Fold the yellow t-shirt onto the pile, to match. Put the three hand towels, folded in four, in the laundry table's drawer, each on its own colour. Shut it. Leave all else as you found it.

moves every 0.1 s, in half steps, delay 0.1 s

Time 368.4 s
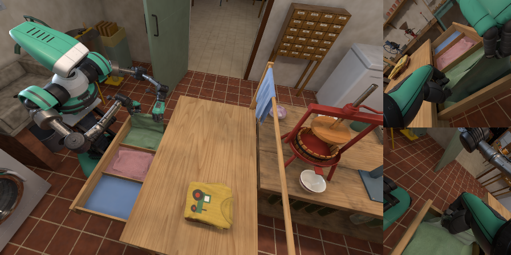C550 R408727468498599490521510597000t515532624i520546624m504546625r487547621l472549609e365691377 L450731459498599490521510597000t516459623i521444626m504447625r487451622l472449609e409700551

R490508462515500496500 L491506463515500496500
R488506450516500498500 L491502453517500496500
R489508445517500496500 L490504449517500496500
R488510446516500498500 L489506448515500496500
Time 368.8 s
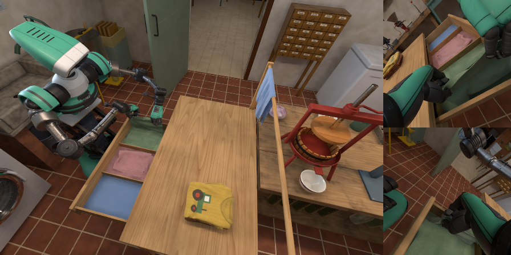C550 R406729463500600499521501598000t515532624i520546624m504546625r487547621l472549609e356695369 L448733454500600500521500598000t516459623i521445626m504447625r487451622l472449609e412700544

R488512450514500499500e442508459 L488510453515500496500
R488518453513500497500e444506465 L491512456513500497500
R489524455513500497500 L491518456512500496500
R489530455512500498500 L489524458512500496500
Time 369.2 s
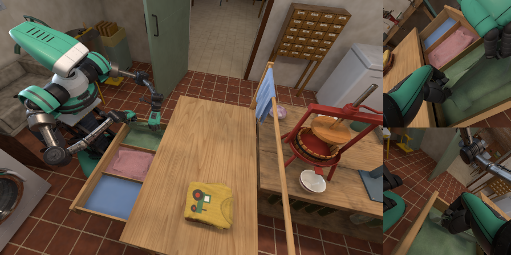C550 R404732452503599512521488597000t515532624i520546624m504546625r487547621l472549609e344698361 L446735444502599512521488597000t516459623i521445625m504447625r487451622l472449609e416699533

R492532458512500498500 L492526461512500496500
R493534462512500498500 L493528465512500498500
R493536469509500498500 L493530472509500498500
R494538474507500499500 L494532477506500498500
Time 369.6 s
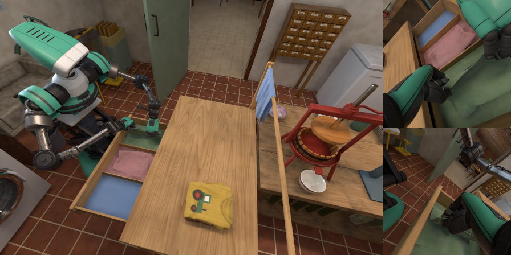C550 R402738443504598520520479596000t515532624i520546624m504546625r487547621l472549609e334701357 L444741436504598521521479595000t516459623i521445625m504447625r487451622l472449609e417699523

R494542477 L495534481503500498500
R494546479503500500500 L495536484503500498500
R495544481502500499500 L496536485
R495542484504500499500 L497536487503500500500
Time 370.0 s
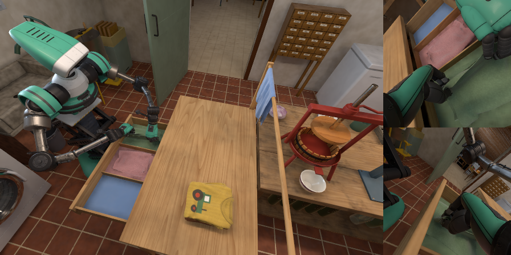C550 R401747438505597524520476595000t515532624i520546624m504546625r487547621l472549609e328703356 L443748432505597525520475595000t516459623i521445625m504447625r487451622l472449609e416701518

R497534487 L497530490503500500500
R495526491503502500500 L498522491503500498500e501498489
R498514497502502499500 L499512496
R499506498
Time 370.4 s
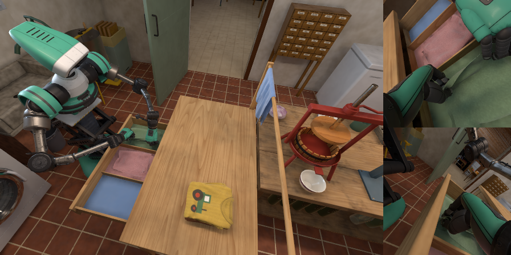C550 R401753436505596526520473594000t515532624i520546624m504546625r487547621l472549609e325706357 L443753429505596526520473594000t516459623i521445625m504447625r487451622l472449609e415702515

hold
hold
hold
R500498503496498501500t502516495 L500498497494500502500
R499498506493500501500t501511496i501499499m501502499r500505501l499505501 L499498496490500503500t501492497i499505498m500500499r500496500l499496501
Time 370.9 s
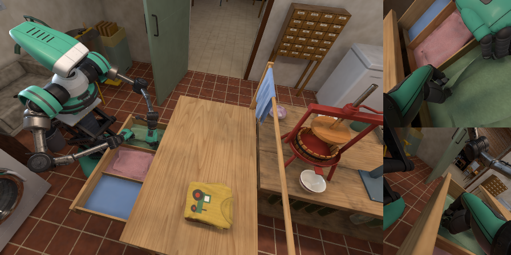C550 R401755435506596527521473594000t515532624i520546624m504546625r487547621l472549609e325706357 L443755429506596527520472594000t516459623i521445625m504447625r487451622l472449609e415702515

R501496507491500502500t501502499i501511501m500514501r499514501l499511501 L499498496487500503500t500504500i499496499m500493500r499487501l499489501
R501496504490500503500t500496500i501518502m500517500r500517500l500517500e516488498 L499496496484500502500t499512501i500490500m500488500r500484500l500486500
R501492502487500503500t500493501i500519500m500514500r501511500 L499492493481500505500t499514501i500489500m500488500
R499486498483500504500m500510500r501508499l501506499 L497490490478500505500m500493501r501493499l501493499
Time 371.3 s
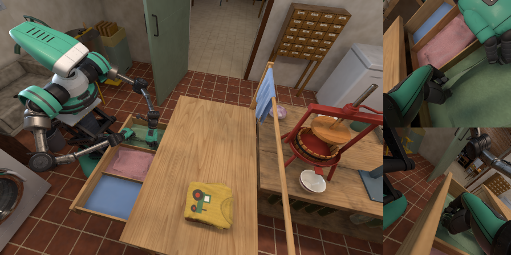C550 R401754436504598521521479595007t515533623i521554625m504557625r487559622l471559610e327705357 L443754428504598518520481596007t515463623i521441625m504441625r487440622l472440610e414704518

R498480497481500505500t500497501i500505500r500504500l501505499 L498484488477500506500i500497500l500495500
R499476493483500504500m500503500 L497482487477500506500t500501500
R498478488484500502500 L496480483478500505500l500498500
R498478484487500503500 L494482477480500503500
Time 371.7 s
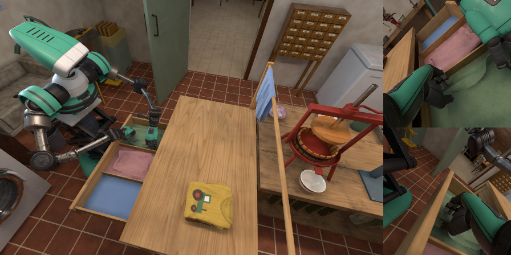C550 R400751435502600509521491597025t515527625i521567625m504567625r488566622l472568609e331701356 L442751425500600502521498598025t515473624i521433625m504433626r488434621l472432609e413706521

R498476481490500503500 L493480475480500503500
R501474482491500502500 L494478477483500504500
R501468482496508501500 L496472485490492503500
R502460480498514501500 L501464494496484501500
